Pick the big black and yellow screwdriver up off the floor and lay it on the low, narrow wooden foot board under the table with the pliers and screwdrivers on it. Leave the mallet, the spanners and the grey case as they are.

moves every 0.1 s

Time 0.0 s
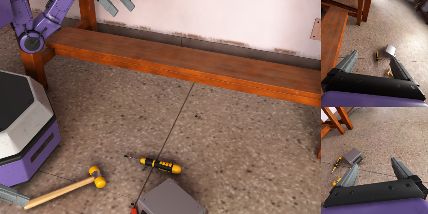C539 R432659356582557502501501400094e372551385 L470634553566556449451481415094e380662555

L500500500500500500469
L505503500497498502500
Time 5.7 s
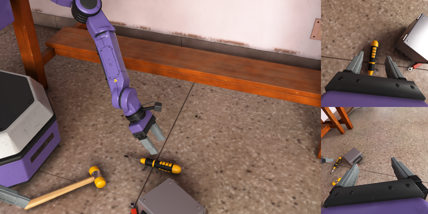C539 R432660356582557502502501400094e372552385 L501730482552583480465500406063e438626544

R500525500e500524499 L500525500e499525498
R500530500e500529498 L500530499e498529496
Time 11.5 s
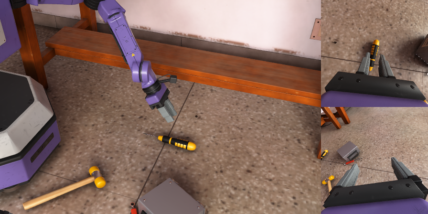C539 R432684356582557502501501400094e372576385 L514723514552583481468498405040e442628577

L500500499500500500523
hold
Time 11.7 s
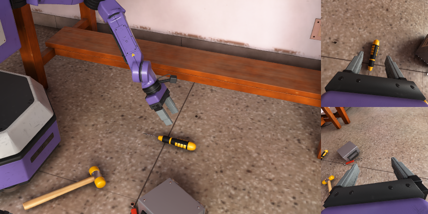C539 R432684356582557502501501400094e372576385 L514723514552583481468498405063e442628577

hold
L500507500501501500500
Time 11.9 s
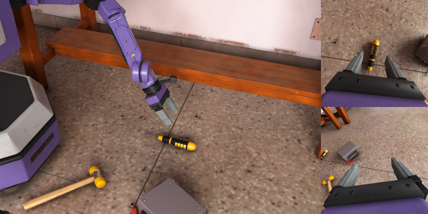C539 R432684356582557502501501400094e372576385 L514723514552583481468498405063e442628577

L500522500501503499500
L500539499501505499500
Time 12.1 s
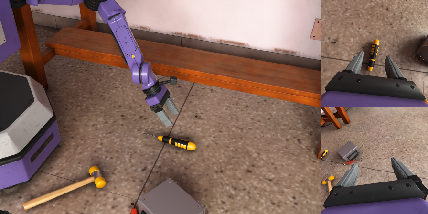C539 R432684356582557502501501400094e372576385 L514726514552583481467499406063e443629575

L502553498501506498500
L504556497501506498500e496538471
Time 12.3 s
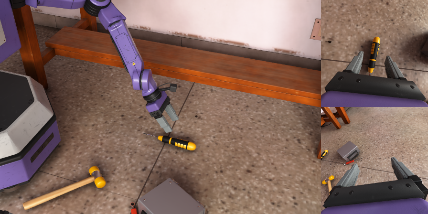C539 R432684356582557502501501400094e372576385 L514735514552583479464500407063e443634571

L505552496
L506542497
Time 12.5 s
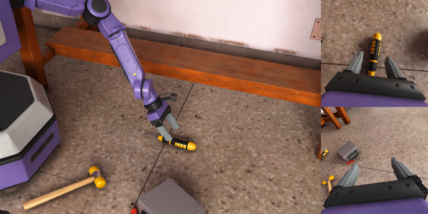C539 R432684356582557502501501400094e372576385 L515745513552583478461500408063e442641565

L506529497
L505518498
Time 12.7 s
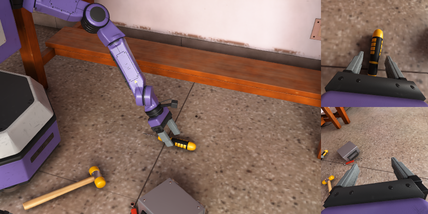C539 R432684356582557502501501400094e372576385 L516751512552582478460500408063e441645560

hold
hold
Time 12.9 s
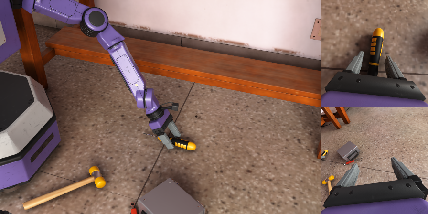C539 R432684356582557502501501400094e372576385 L517753512552582478461501408063e441647557

hold
hold
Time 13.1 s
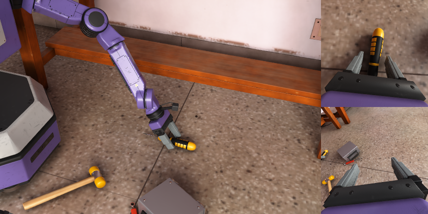C539 R432684356582557502501501400094e372576385 L517753512552582478460501408063e441647557

L500500500500500500460
L500500500500500500460
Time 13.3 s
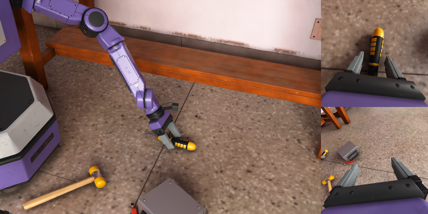C539 R432684356582557502501501400094e372576385 L517753512552582478461501408045e441647557

L500500500500500500460
L500500500500500500470
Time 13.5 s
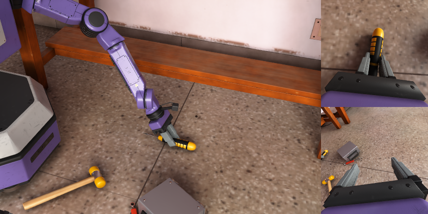C539 R432684356582557502501501400094e372576385 L517753512552582478461501408029e441647557

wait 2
L500496500
L501487501
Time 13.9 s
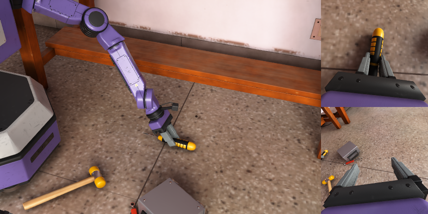C539 R432684356582557502501501400094e372576385 L517753512552582478461501408029e441646557

L504476502499500499500
L509465505499499499500
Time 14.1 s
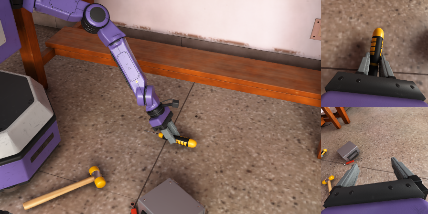C539 R432684356582557502501501400094e372576385 L517748513553582478461500408029e442644560

L510463507499499499500
L510468508499499499500e504480519
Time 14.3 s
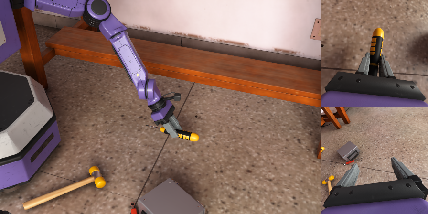C539 R432684356582557502501501400094e372576385 L519741514553582478461500408029e443639564

L506478507
L503489504
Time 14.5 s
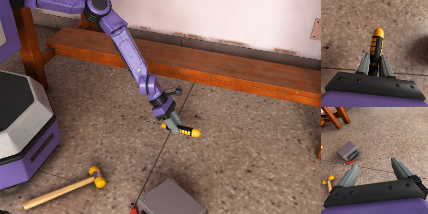C539 R432684356582557502501501400094e372576385 L520738515554581478462500408029e443636567

hold
hold
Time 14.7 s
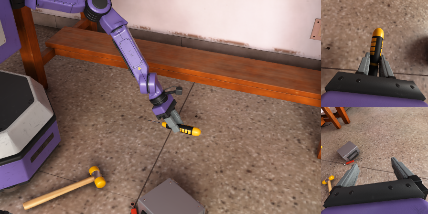C539 R432684356582557502501501400094e372576385 L520737515554581478462500408029e443636567

hold
L500492511
L500483523499500499500
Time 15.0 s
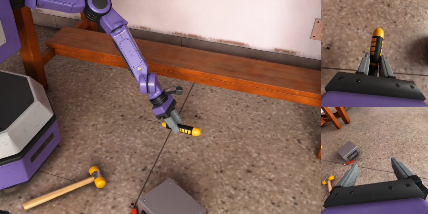C539 R432684356582557502501501400094e372576385 L520737516554581478462500408029e443635568

L500474534499499499500
L499470537499498499500
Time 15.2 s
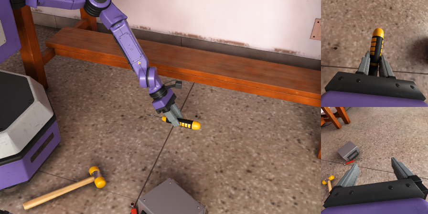C539 R432684356582557502502501400094e372576385 L520732522555581477462500408029e442632574

L499468538499495499500
L499468539499493498500
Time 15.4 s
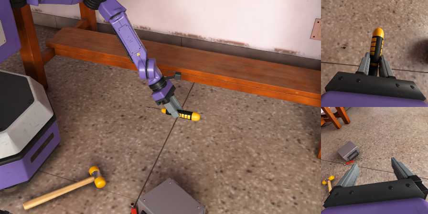C539 R432684356582557502502501400094e372576385 L520727529556580478464499407029e441627581

L500468540499491499500e483485537
L500469541499490499500
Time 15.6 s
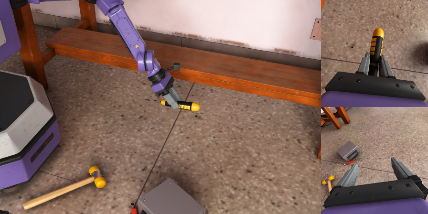C539 R432684356582557502501501400094e372576385 L520721535558579480469499405029e438624587

L500470542499490500500
L501471543500490500500
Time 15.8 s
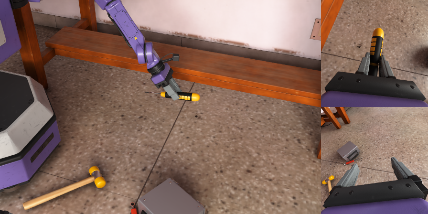C539 R432684356582557502502501400094e372576385 L520716543559579484475499403029e434622593

L502473545500490500500
L502475546500490500500
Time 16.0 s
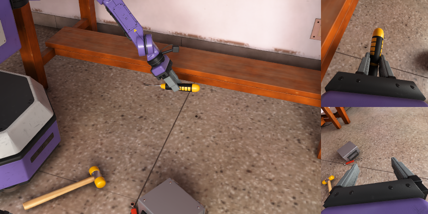C539 R432684356582557502501501400094e372576385 L520711551560579487481499402029e431619598

L502478547500490501500
L503480547500490501500
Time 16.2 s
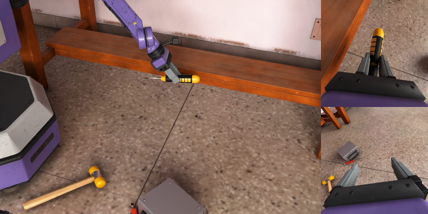C539 R432684356582557502501501400094e372576385 L520707559560579491487498401029e427618602

L504483548500491501500
L504486549500491501500
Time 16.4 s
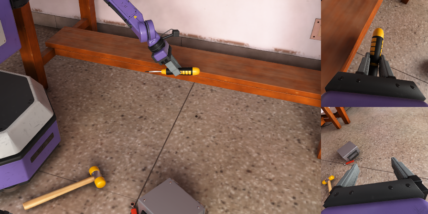C539 R432684356582557502501501400094e372576385 L520704567560580494493498400029e424616605

L505489550500492501500
L505491551501492502500
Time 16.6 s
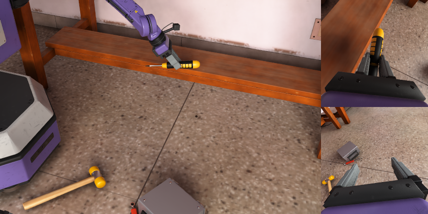C539 R432684356582557502501501400094e372576385 L521701576560580497498498400029e422616607

L505495551501493502500
L506498551501494501500
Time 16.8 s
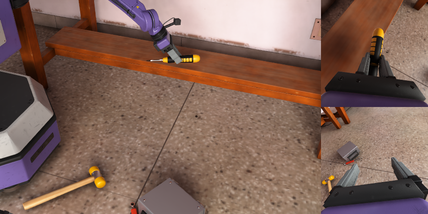C539 R432684356582557502501501400094e372576385 L522700585558581500502499400029e420616609

Re501500500 L507504550501496501500e496505503
L507508549
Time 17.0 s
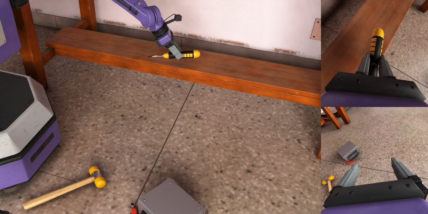C539 R432684356582557502501501400094e372576385 L523701594558582502505499400029e419616609

L506513542
L505516534501500500500
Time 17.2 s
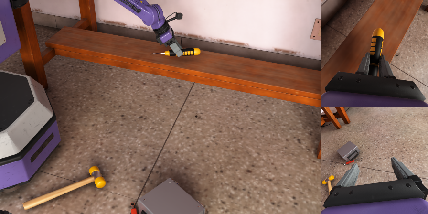C539 R432684356582557502502501400094e372576385 L524703603557582503506499400029e419618609

L504517523
L502515513
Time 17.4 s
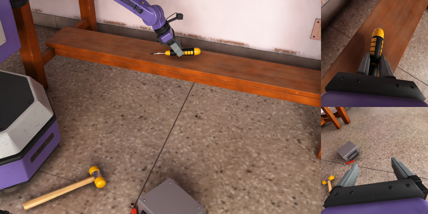C539 R432684356582557502501501400094e372576385 L525706607557582503506500400028e421619608

L501509506
hold
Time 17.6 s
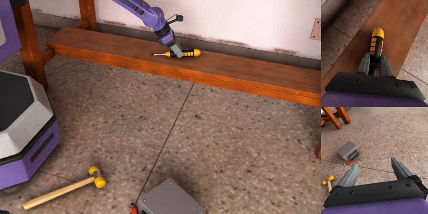C539 R432684356582557502501501400094e372576385 L525708609557582503506500400029e422620607

hold
hold
L500502500500500500535
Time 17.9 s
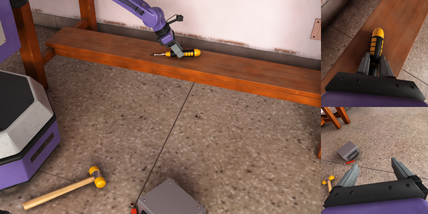C539 R432684356582557502501501400094e372576385 L525708609557582503506500400029e422620607

hold
hold
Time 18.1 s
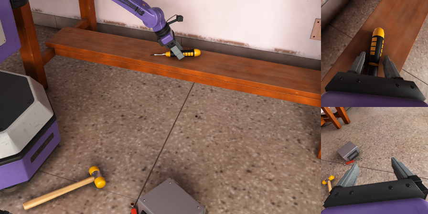C539 R432684356582557502501501400094e372576385 L525709609557582503506500400064e422620607

hold
L498493499
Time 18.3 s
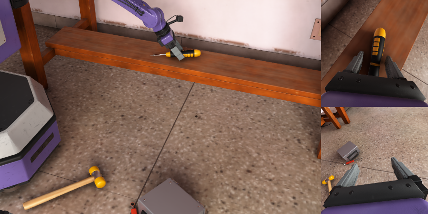C539 R432684356582557502501501400094e372576385 L525709609557582503506500400064e422620607

L495481499
L490466498
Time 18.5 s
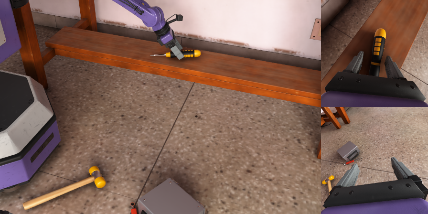C539 R432684356582557502501501400094e372576385 L524707609557582503506500400064e421619608

L485454496
L481449492500500501500
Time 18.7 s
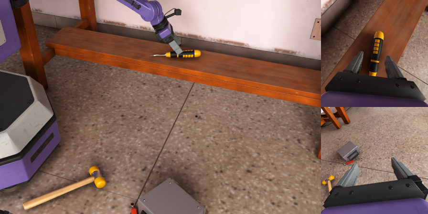C539 R432684356582557502501501400094e372576385 L522699608557582503506500400064e415617612

L477448488
L478456487
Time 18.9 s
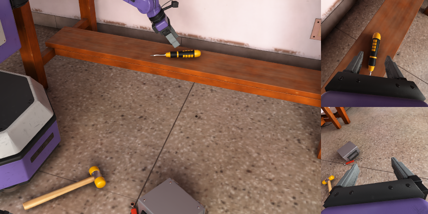C539 R432684356582557502502501400094e372576385 L518690606557582503506500400064e409616616

L481467488
L488480491
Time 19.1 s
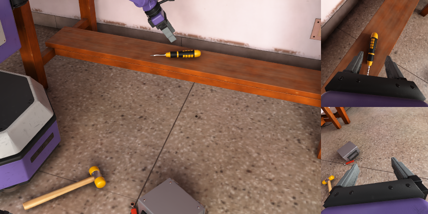C539 R432684356582557502501501400094e372576385 L514683604557582503506500400064e403617618

hold
L498497498
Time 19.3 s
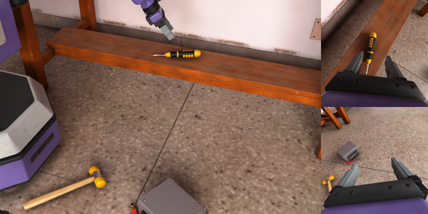C539 R432684356582557502501501400094e372576385 L513681603557582503506500400064e402618619

hold
hold
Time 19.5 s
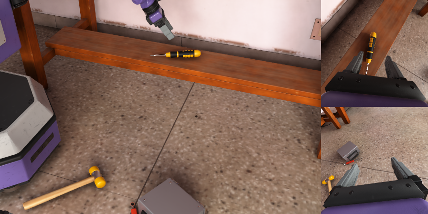C539 R432684356582557502501501400094e372576385 L513681603557582503506500400064e402618619

hold
hold
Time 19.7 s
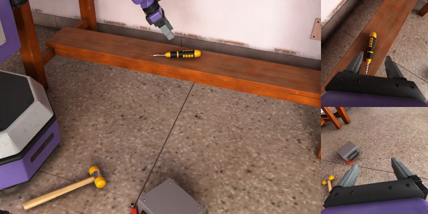C539 R432684356582557502501501400094e372576385 L513681603557582503506500400064e402618619

hold
hold
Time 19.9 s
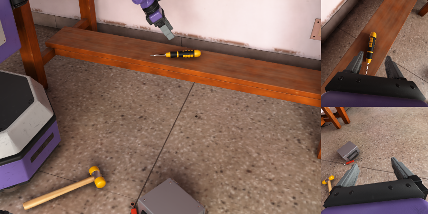C539 R432684356582557502501501400094e372576385 L513681603557582503506500400064e402618619

hold
hold
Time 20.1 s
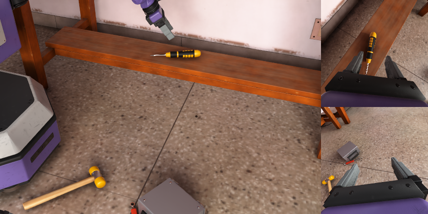C539 R432684356582557502501501400094e372576385 L513681603557582503506500400064e402618619

done
